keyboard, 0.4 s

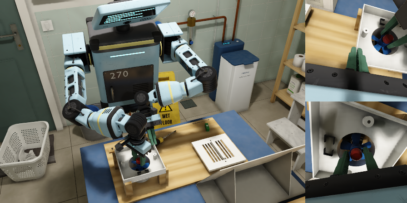R -90 886 796, -1 100 1, -74 -2 68, 35. L -26 873 888, 22 71 -67, -95 0 -31, 2. Base. Camera 988, -2 59 81, 100 3 0

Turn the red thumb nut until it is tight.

R> r1 q47 l1 L> x2
